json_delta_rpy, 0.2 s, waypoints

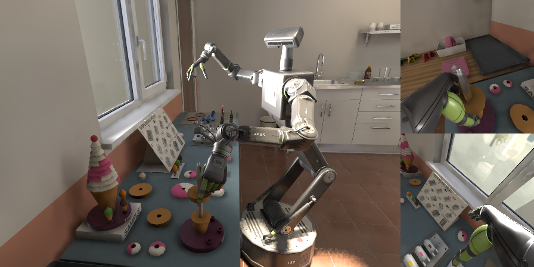R 472 -344 442, -1 18 -98, 100 10 1, 96, tips 15 -12 123, 21 106 124, 4 106 125, -13 107 122, -28 104 102. L 575 595 185, 42 -8 -90, -17 -99 1, 53, tips 15 -1 125, 15 -92 126, 6 -45 63, -10 -43 56, -22 -41 51. Base. Camera 634 1272 648, -9 -93 -35, -99 11 -4

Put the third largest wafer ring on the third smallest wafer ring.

{"right": {"position": {"x": 0.0, "y": -0.2, "z": 0.0}, "rotation": {"roll": 0.1, "pitch": 0.0, "yaw": 0.0}, "thumb": {"thumb_x": -0.1, "thumb_y": 0.1, "thumb_z": 0.0}, "index": {"index_x": 0.0, "index_y": -0.1, "index_z": 0.0}, "middle": {"middle_x": 0.0, "middle_y": -0.1, "middle_z": 0.0}, "ring": {"ring_x": 0.0, "ring_y": -0.1, "ring_z": 0.0}, "little": {"little_x": 0.0, "little_y": -0.1, "little_z": 0.0}}, "left": {"position": {"x": 0.4, "y": -0.1, "z": -40.8}, "rotation": {"roll": 0.1, "pitch": 0.0, "yaw": 0.0}, "grip": 0.39, "thumb": {"thumb_x": 0.8, "thumb_y": -14.5, "thumb_z": 0.8}, "index": {"index_x": 0.9, "index_y": 13.8, "index_z": 1.0}, "middle": {"middle_x": 0.0, "middle_y": 0.8, "middle_z": -0.4}, "ring": {"ring_x": -0.1, "ring_y": -0.3, "ring_z": -0.2}, "little": {"little_x": 0.7, "little_y": 0.9, "little_z": 0.7}}, "base": {"forward": -0.1, "left": -0.1, "turn_left": 0.0}}
